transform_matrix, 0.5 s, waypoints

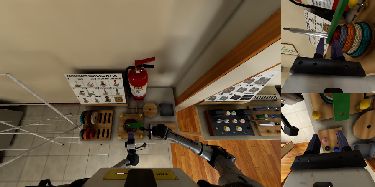R 204 -69 143, 0 32 -95, 100 0 0, 50. L 191 78 116, 99 13 1, 1 0 -100, 24. Base. Head 0 69. Camera 216 0 913, 36 0 -93, 0 -100 0
right matrix: -0.001 1.000 -0.001 0.204 0.947 0.002 0.322 -0.069 0.322 0.000 -0.947 0.143; gripper: 0.050
left matrix: 0.126 0.007 0.992 0.191 -0.992 0.000 0.126 0.078 0.001 -1.000 0.007 0.116; gripper: 0.024
base: 0.000 0.000 0.000
head: 0.001 1.201

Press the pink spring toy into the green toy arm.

right matrix: -0.010 1.000 -0.003 0.171 0.942 0.010 0.336 -0.131 0.336 0.000 -0.942 0.093
left matrix: 0.127 0.008 0.992 0.191 -0.992 0.000 0.127 0.078 0.001 -1.000 0.008 0.116
